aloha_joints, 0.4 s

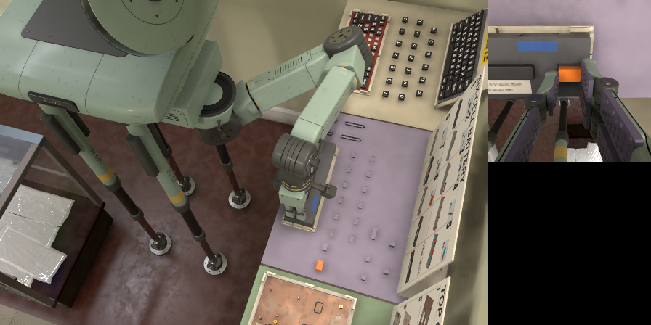R joints -37 106 59 128 57 102 -99, 489 -169 883, 0 -1 -100, -1 -100 1, 21. Torso joints 496. Camera 655 -615 1991, -26 41 -87, 94 32 -12
[-0.649, 1.858, 1.032, 2.236, 1.002, 1.774, -1.725, 0.18, 0.496]

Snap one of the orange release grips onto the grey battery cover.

[-0.659, 1.838, 1.045, 2.257, 1.022, 1.754, -1.724, 0.10, 0.496]
